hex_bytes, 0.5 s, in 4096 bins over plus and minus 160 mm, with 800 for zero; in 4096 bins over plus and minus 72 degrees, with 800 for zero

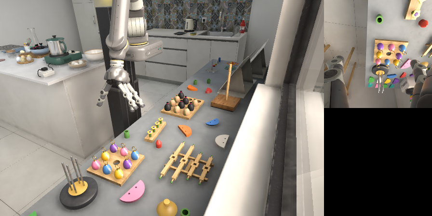R -232 436 847, -11 94 -31, 92 -3 -40, 152, tips 0 -93 176, 30 125 157, 0 90 178, -30 125 157. Base. Camera 1451, -2 48 88, 100 3 0

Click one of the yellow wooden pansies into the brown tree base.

ACCA747E66FB85E3B5000800800800800800800800800800800800800800800800
